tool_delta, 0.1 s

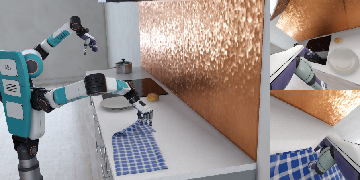R 31 659 1732, -1 100 0, 88 1 -48, 21, tips 15 20 122, 15 75 123, 6 37 87, -8 32 79, -18 32 71. L -309 301 2175, 0 100 0, -56 0 -83, 93, tips 15 10 122, 21 -103 119, 4 -105 123, -13 -106 119, -28 -102 98. Camera 1615, -1 26 97, 100 5 0

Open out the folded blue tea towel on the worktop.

R502500515501500500501t500500500i500500500m500499499r500500499l501501500 L500500500
